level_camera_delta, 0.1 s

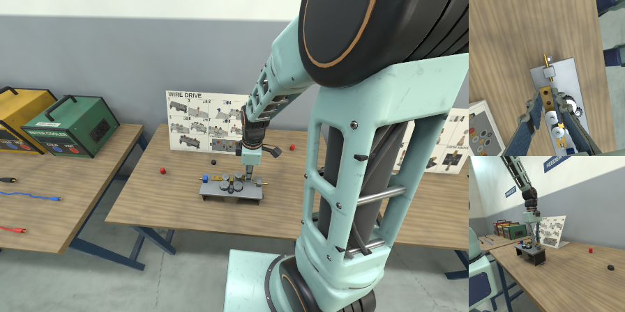R 56 564 379, 0 100 0, -9 0 -100, 22. Base. Camera 692, 0 76 65, 100 0 0

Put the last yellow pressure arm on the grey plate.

R500503500500500500479 B500500500
